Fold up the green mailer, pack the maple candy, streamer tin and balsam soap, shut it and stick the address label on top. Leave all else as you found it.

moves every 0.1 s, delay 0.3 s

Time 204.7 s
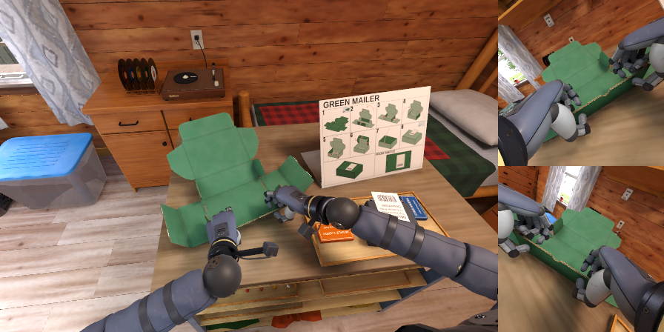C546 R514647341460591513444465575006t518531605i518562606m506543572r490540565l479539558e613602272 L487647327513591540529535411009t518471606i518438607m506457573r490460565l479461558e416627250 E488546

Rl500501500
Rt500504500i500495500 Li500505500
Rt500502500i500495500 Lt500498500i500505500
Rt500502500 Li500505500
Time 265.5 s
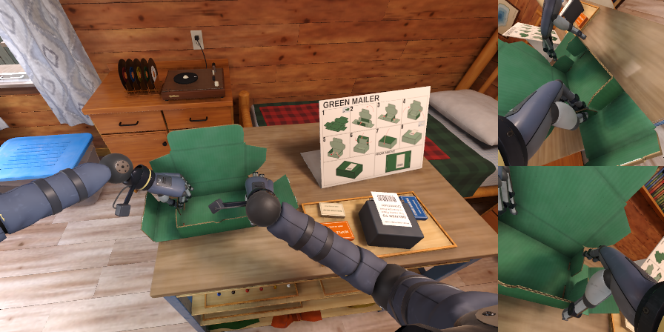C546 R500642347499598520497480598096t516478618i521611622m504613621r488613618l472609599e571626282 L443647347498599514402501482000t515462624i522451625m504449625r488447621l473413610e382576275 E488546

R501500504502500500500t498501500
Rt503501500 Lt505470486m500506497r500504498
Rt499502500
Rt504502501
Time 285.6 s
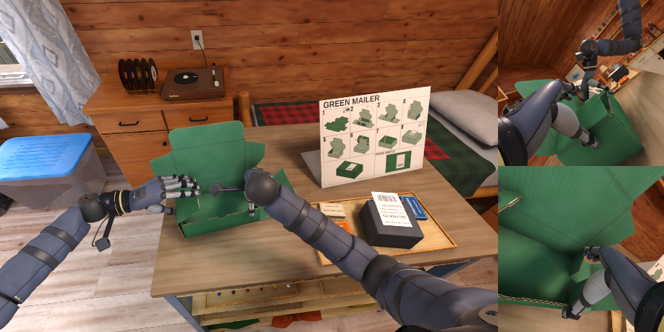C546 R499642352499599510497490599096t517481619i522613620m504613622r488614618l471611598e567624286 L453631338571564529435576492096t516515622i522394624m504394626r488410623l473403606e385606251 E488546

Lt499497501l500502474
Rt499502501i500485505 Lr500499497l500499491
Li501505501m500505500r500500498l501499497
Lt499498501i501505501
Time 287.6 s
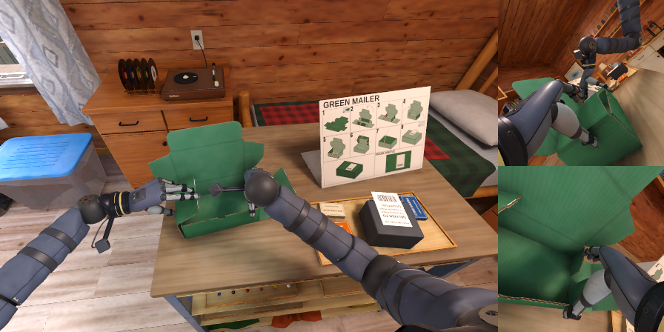C546 R499642352499599510496490599096t515481619i522613620m504613622r488614618l471611598e567624286 L452632338570565530434575491091t515513623i523398626m506417625r490460566l479461560e385606250 E488546

Lm500505500
L499502501m500505500
L499502501499499500500m500505500
Rt501503500i500485505 Lm500505500
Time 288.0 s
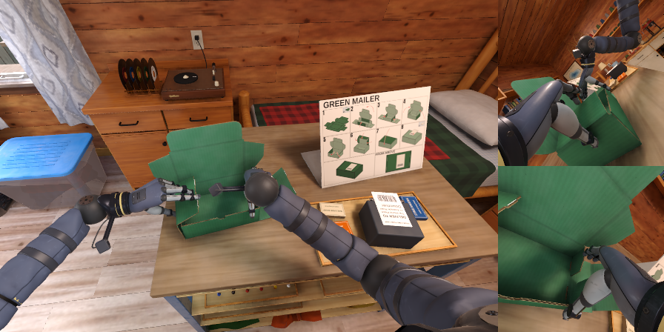C546 R499642352499600510496490599096t515480619i521612620m504613622r488614618l471611598e567624286 L452633338569566530433574492087t515513623i523398626m506423625r490460566l479461560e385606250 E488546

Lm500505500
Lm500505500
Lm500505500
Lm500505500
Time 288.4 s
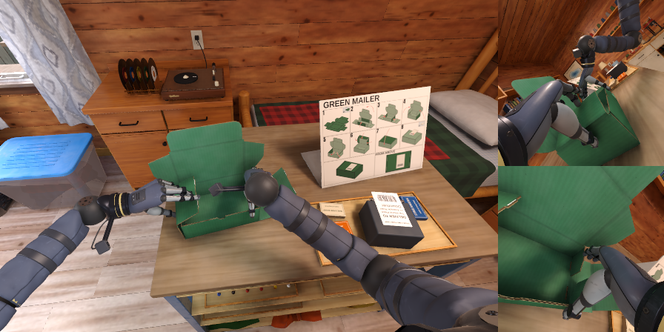C546 R499642352499600510496490599096t515480619i521612620m504613622r488614618l471611598e567624286 L452633338569566530433574491084t515513623i523398626m506429625r490460566l479461560e384607250 E488546

Ri499485505 Lm500505500
Rt501500501 L500501503m500505500
L500502503m500505500
Lm500505500
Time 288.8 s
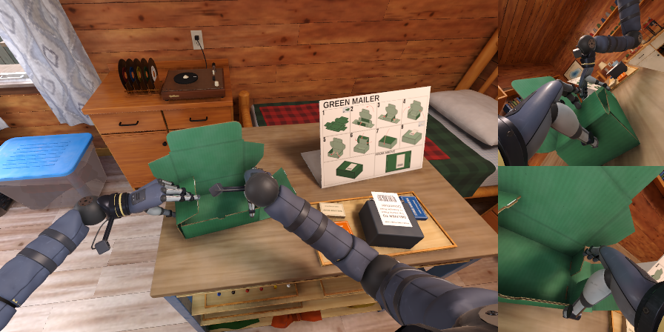C546 R499642352499599510496490599096t516482619i521613620m504613622r488614618l471611598e567624286 L452633338569566530433574490081t515513623i523398626m506436625r490460566l479461560e384607250 E488546

Rt501501500 Lm500506499
Lm500506499
Rt500501500 Lm500505500
Ri500486504 Lm500504500
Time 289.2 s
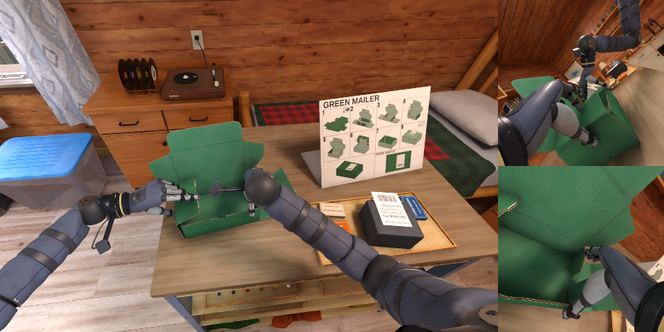C546 R499642352499600510496490599096t516480619i521613620m504613622r488614618l471611598e567624286 L452633338569566530433574491078t515513623i523398626m506442626r490460566l479461560e385607250 E488546

L500501502500500501500t500489503i500501500m500501499l500500499
L503501502499500505500t500476504i500507502m500507496r500500498l500500498
L506500503497499509500t500476504i500507502r500500497l501500497e492488504
L508500504497498510500t500488502i500501500m500503498r500500497e491485506
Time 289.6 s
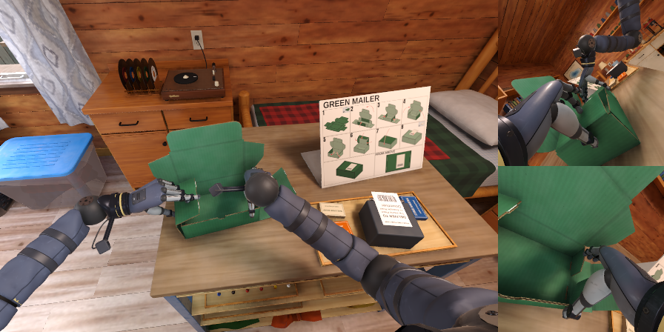C546 R499642352499599510496490599096t516481619i521613620m504613622r488614618l471611598e567624286 L452633338569566530433574491075t515512623i523398626m506447626r490460566l479461560e385607250 E488546

L510500504497498511500t499499500i500496499m500498501r500500497l500500498
L510504504496499514500m500497502r500499498
Ri502485505 L509508505495498516500m500496502r500499499
L506511505494498516500m500498501r500499500
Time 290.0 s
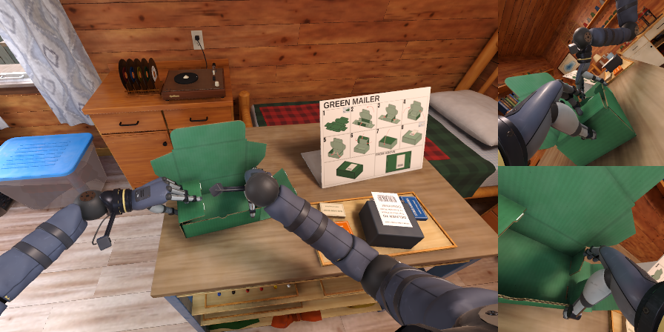C546 R499642352499600510496490599096t515481619i520613620m504613622r488614618l471611598e567624286 L453634338559575529425564487057t516501626i523406628m506452622r490460563l479461557e382603251 E488546

Rt501500500 L504511504495498516500r500500501
L503510504496498515500
L502510503496498514500
L500510503496498513500t500498500
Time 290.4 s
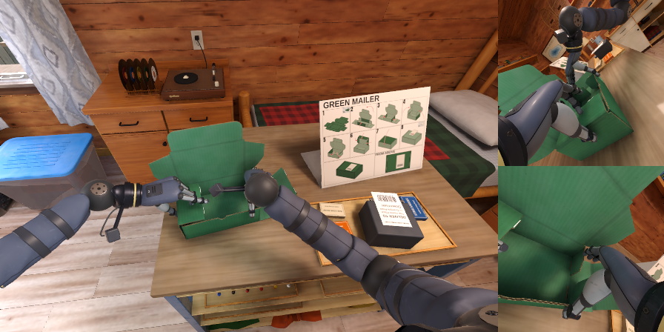C546 R499642352499600510496490599096t516481619i522613620m504613622r488614618l471611598e567624286 L455638339540589524413545480065t515505625i523401627m506448624r490459562l478461556e379595256 E488546

L499509502496498512500t500496501m500501500e500485513
Ri499485505 L498508502497498510500e500487511
L498507502498499507500e501491508
L497506501498499506500e501495505
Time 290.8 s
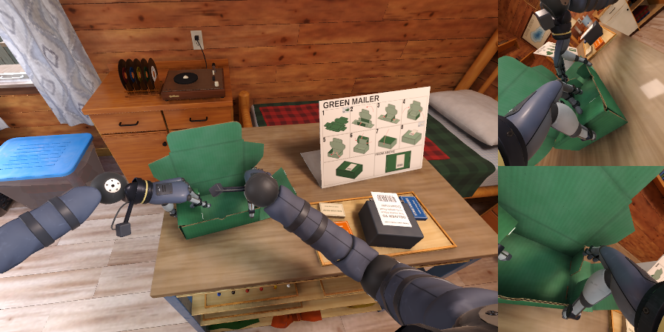C546 R499642352499599510496490599096t516481619i522613620m504613622r488614618l471611598e567624286 L454641339520596520406525476061t515501625i523401627m506448624r490459562l478461556e379589262 E488546

L496506501498499505500e501496504
L496507501498500504500
Rt499501501 L495508500499500503500m500502499
L494508500
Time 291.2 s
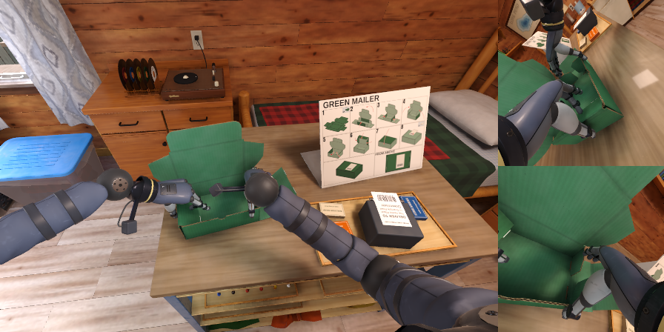C546 R499642352499599510496490599096t516481619i522613620m504613622r488614618l471611598e567624286 L453643339510598517405514473059t515498626i523401627m506447625r490459562l478461556e379584265 E488546

L493507500
Ri499485504 L494505500
Rt500502500 L494505500500500499500
L494505500500500498500
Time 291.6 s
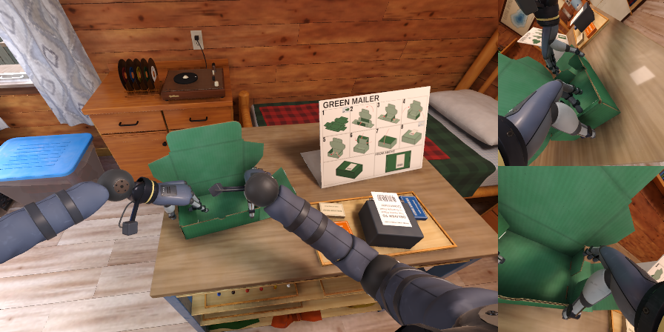C546 R499642352499600510496490599096t516480619i521613620m504613622r488614618l471611598e567624286 L452645339507598517404511473060t515498626i523401627m506445625r490459562l478461556e379584266 E488546

L493505500500500497500
Ri499484505 L492505499500501497500t500499500m499506498
L491506499500501497500t500498500i500501500m499507497
L493506500500500498500t500497500r500500499
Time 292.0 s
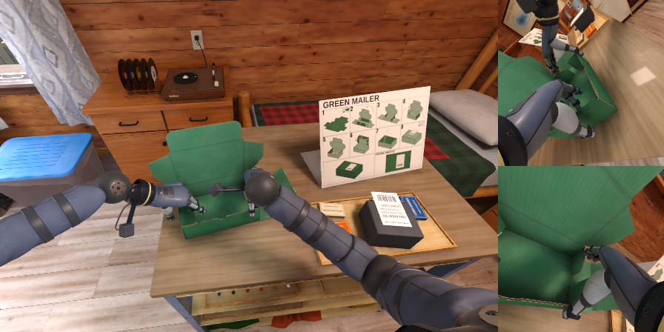C546 R499642352499600510496490599096t516481619i521613620m504613622r488614618l471611598e567624286 L450646339509598517404513473061t515498626i523401627m507443626r490459562l478461556e378585264 E488546

Lt500496500i500501500m500510496
Lt500496501i500499500m500511496l501499499
Lt500496500m499512495r500499499
Rt499500500 Lt500495500i500499500
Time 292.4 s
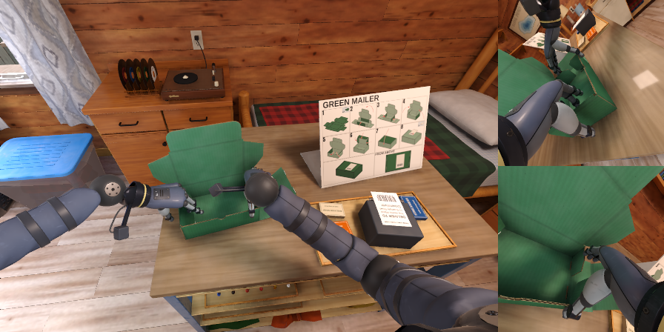C546 R498642352499600510496490599096t516481619i521613620m504613622r488614618l471611598e566624286 L449646338513597518405517475058t515496626i523406628m506441627r490459562l478461556e377586262 E488546

Lt500495500m499513495r500499499l500500499
Lt500496500i500502500m499513494r500500499
Lt500496500i500502500r500500499l500500499
Ri500483505 L495505500t500496500i500502500m499514494r500500499
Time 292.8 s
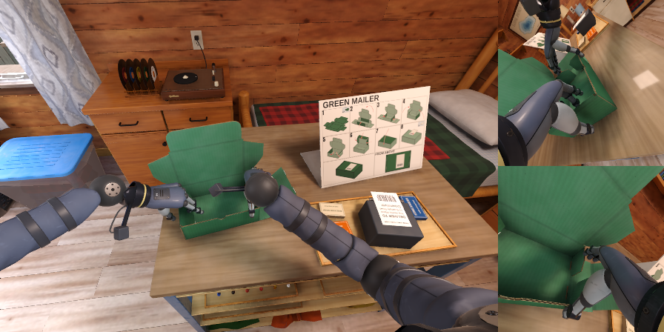C546 R498642352499600510496490599096t516481619i521613620m504613622r488614618l471611598e566624286 L449646338513597519405517475053t515491627i523405627m506441627r490459561l479460555e377586262 E488546

Ri499484505 Lt500494499i500503500m500512495
Lt500494500m500513495r500500499l500500499
Lt501494499i500503500m499514494r500499499
Lt501481494i500518497m497519493r500499499
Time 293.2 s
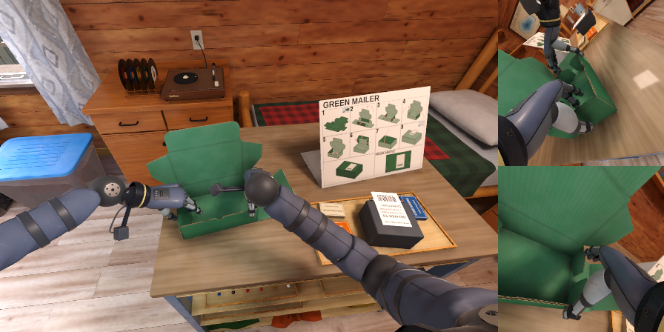C546 R499642352499600510496490599096t515481619i521613620m504613622r488614618l471611598e567624286 L449646338513597519405517475045t515486627i523407628m506445625r490459560l478460554e377586262 E488546

Lt501480493i500519497m497519493r500499499
Li500514497m496519492l501499499
Lt502483495m497520490r500500499
Lt502483495i500502499m497521488l500499499
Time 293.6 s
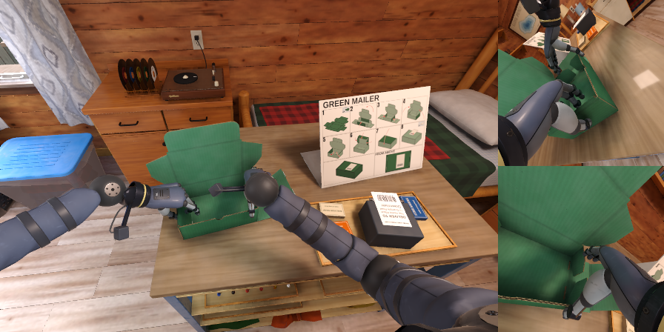C546 R498642352499599510496490599096t515481619i521612620m504613622r488614618l471611598e567624286 L449646338513597519405517475028t516477625i523422626m508447626r490458559l478460553e377586262 E488546

Rt500501501 Lt502482495r499500499
Lt501486496i499502500m497518489l500500499
Lt500491502i499506501m498496500
Lr500500499
Li500508500
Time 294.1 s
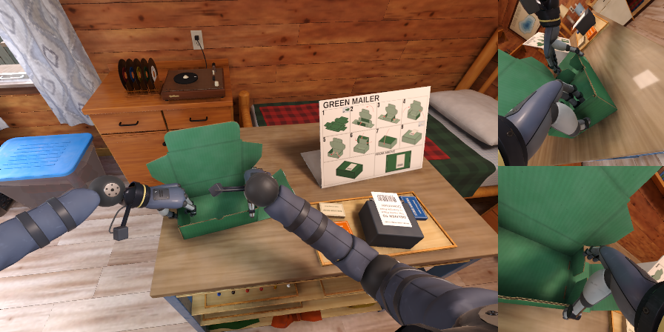C546 R499642352499599510496490599096t515480619i521612620m504613622r488614618l471611598e567624286 L449646338513597519405517475021t515475624i523431624m507448627r490458558l478458552e377586262 E488546

Li499510498m499503498
Rt501502500 Li499510497m499504497
Ri500485505 Lt501493500i499510497m499503498
Lt501491499i499510496m499501498
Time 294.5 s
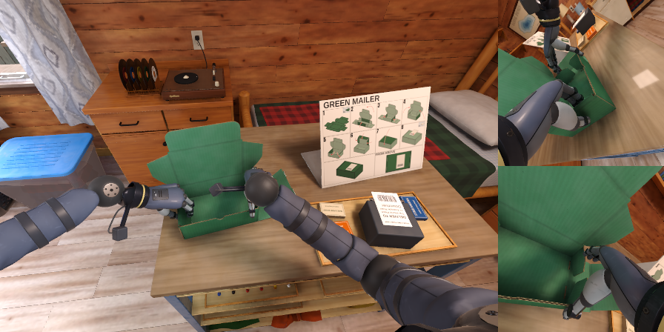C546 R499642352499600510496490599096t515480619i520613620m504613622r488614618l471611598e567624286 L448646338512598518405517474017t514472627i522439625m505442628r490458557l478459551e377586262 E488546

hold
L500503502500500499500i499510496
Lm499500499
Li500511495m499499499
Ri500484505 Lm499498499
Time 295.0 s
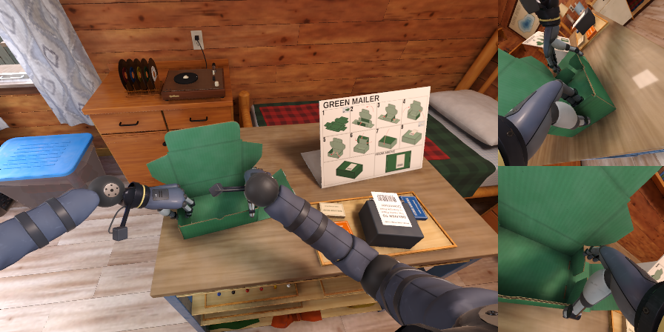C546 R499642352499599510496490599096t516482619i521613620m504613622r488614618l471611598e567624286 L448647338512598518405517474015t514473627i521444623m504442626r490458557l478459551e377586262 E488546

Rt500499500 Lt501487498i500508497r500501502l501501502
Lt501485497i502493502m504503500r500502509l501502508
L499503501500501497500m504502501
L500503501501501496500m503503500
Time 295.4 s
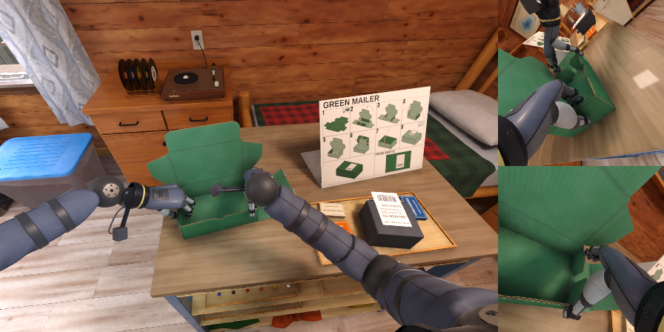C546 R499642352499599510496490599096t516482619i521613620m504613622r488614618l471611598e567624286 L448647338513597518405517474016t514473627i522444623m503441625r490458557l478459551e377586261 E488546

L501502501501501496500t501480495i500503500m500503498
Rt501501501 L502502501501501496500t503469489i498510497m499510494r500500498l500500498
L502502502500501496500t505459483i497515495m499516491r500500497
L502501502501501496500t505458481i498515494m499517490l501500497
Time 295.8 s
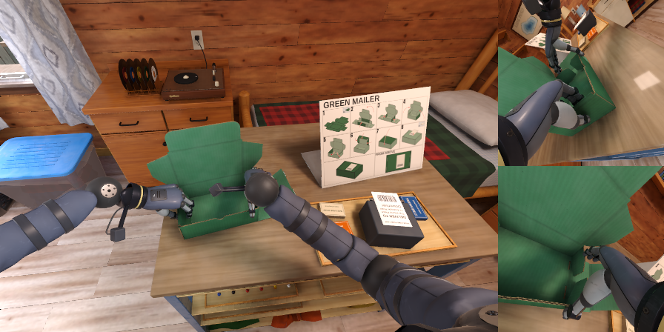C546 R499642352499599510496490599096t515480619i521613620m504613622r488614618l471611598e567624286 L448647338515597519405520475016t515470627i524438625m506440626r490460565l479461559e377587260 E488546

Rt501501500 L503500502501501495500t505460482m499517491r500500497l501499497
Lr500500497
Ri500485504 Ll500500498
Rt501501500 Lr500499497l500500498
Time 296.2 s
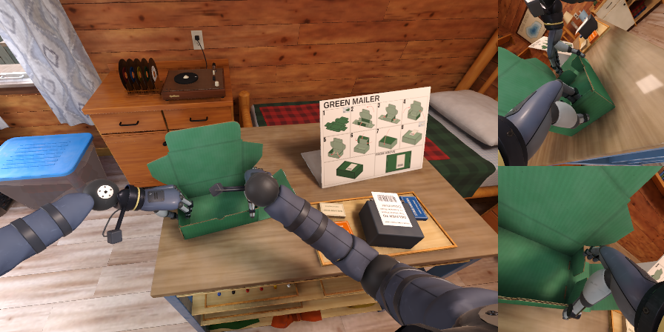C546 R499642352499600510496490599096t515480619i521613620m504613622r488614618l471611598e567624286 L447647338519596520406524476012t515466626i523440625m506440625r490460563l479461557e377589259 E488546

hold
Lm499518490r500499497l500499498
Ri501485505 L504502503t504466486i497511496m499513493l500499498
L504505502500500500500t503470488i498509496m499512494r500499498
L503508502500500501500t503473490i498509497m498511495l500499499
L503511502499499502500t503475491i499509497m499511495r500499499
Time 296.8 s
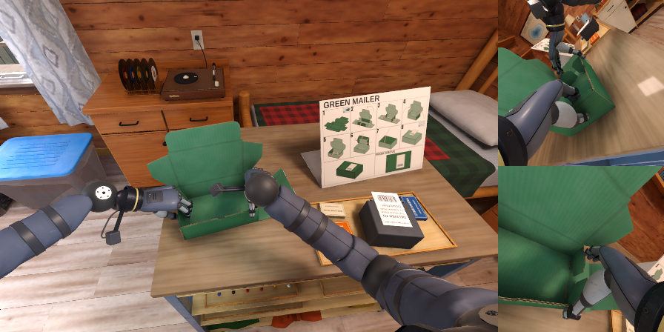C546 R499642352499599510496490599096t515481619i521613620m504613622r488614618l471611598e567624286 L447647337521596520407526476011t515466626i524440625m507440625r490459558l478459552e377590258 E488546

Ri500484505 L503513502499499502500t503477492i499508497m499511495r500499499
L503516501499500502500t502475492i499507498m500508497
Rt499499500 L502519501498500502500t502476492
L502522501498500503500t502477492
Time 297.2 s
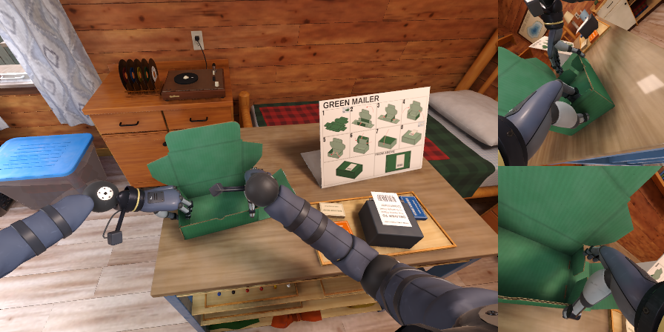C546 R499642353499600510497490599096t516481619i522614620m504613622r488614618l471611598e567624287 L447648338518596520406523475011t515465626i524439625m506439625r490458556l478458551e377589259 E488546

Rt499500500 L502524501497499503500
Ri499483505 L502527500t502478492i499506498m499507497
L502528500497500501500t502479493
hold
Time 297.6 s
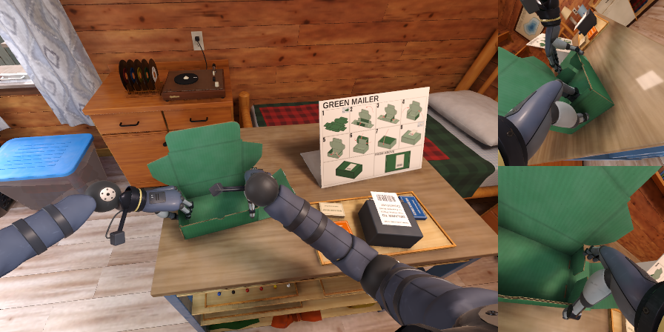C546 R499642353499600510497490599096t515480619i522614620m504613622r488614618l471611598e567624287 L446648339515597521406520474010t515464626i524439625m506440625r490457555l478458551e377589260 E488546

Ri499483505 Lm500506498
L501527499495500500500i499504499
hold
hold
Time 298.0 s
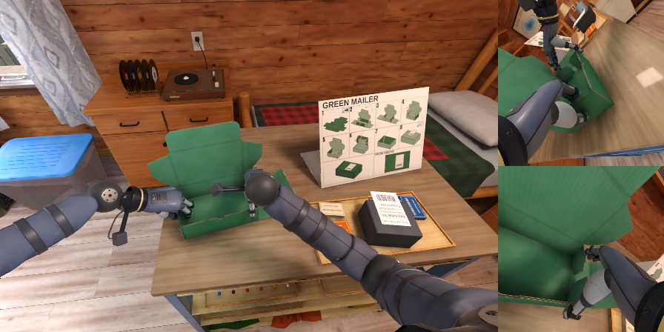C546 R499642353499600509496491599096t515481619i522613620m504613622r488614618l471611598e567624288 L446648339512597522405518473009t515465626i524441624m506441624r490456555l478458551e377588261 E488546

hold
L501525499
L501524499t503471488i498507497m499509496r500501502
L501522499t504463483i498512496m499513494
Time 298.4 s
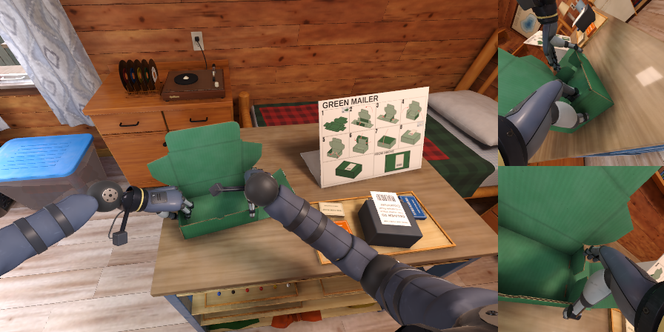C546 R499642353499600509496491599096t515481619i522613620m504613622r488614618l471611598e566624288 L446648339512597522405517473008t515465626i524441624m506441624r490456555l478458551e376588261 E488546

Ri499483505 L501520499t504462482
L501518499i498511496r500501501
Ri499484505 L501517500e503504501
L501518500e503504501
L501520500
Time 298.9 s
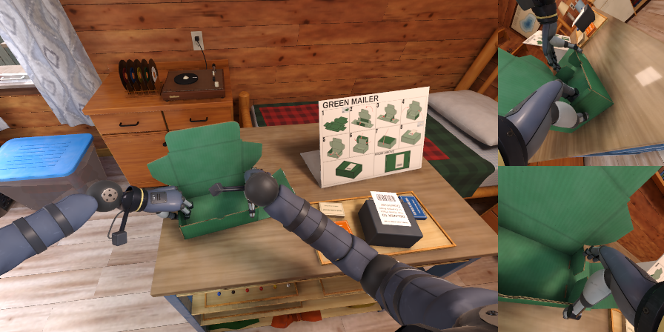C546 R499642353499600510496490599096t515481619i521612620m504613622r488614618l471611598e567624287 L446648338511597521405517473005t515463625i523443624m506443624r490456556l478458551e376587261 E488546

L501521500
L501523500
Ri499485504 L501524500
L501526499
